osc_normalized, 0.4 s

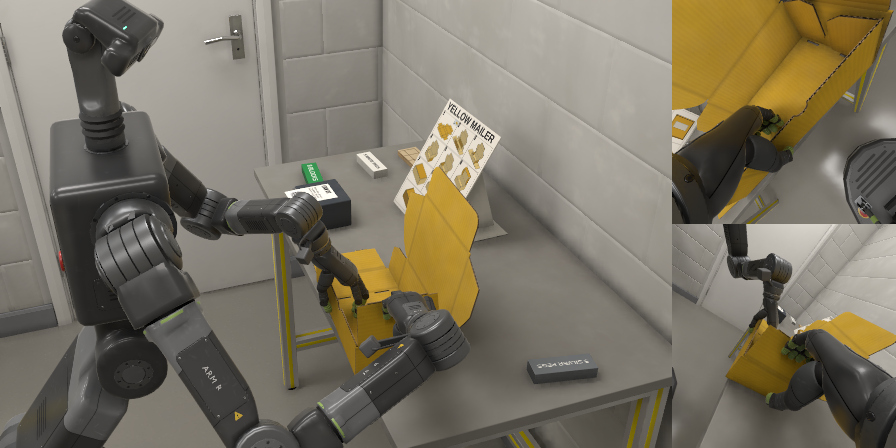R 418 -182 928, 4 44 -90, 8 89 44, 68, tips 15 5 124, 21 88 125, 4 88 125, -12 89 122, -27 90 109. L 372 59 828, -22 6 -97, -93 29 23, 42, tips 17 -41 122, 19 -100 125, 2 -97 124, -12 -98 121, -27 -95 107. Base. Camera 20 -1186 1802, 24 82 -51, 95 -30 -3

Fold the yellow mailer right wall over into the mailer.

[0.032, 0.125, 0.025, -0.080, 0.007, 0.039, -0.42, 0.000, 0.000, 0.000, 0.000, 0.000, 0.000, 0.000, 0.000, 0.000, 0.000, 0.000, 0.000, 0.000, 0.000, 0.000, 0.000, 0.000, 0.000, 0.000, 0.000, 0.000, 0.44, 0.000, 0.000, 0.000, 0.000, 0.000, 0.000, 0.000, 0.000, 0.000, 0.000, 0.000, 0.000, 0.000, 0.000, 0.000, 0.000, 0.000, 0.000]
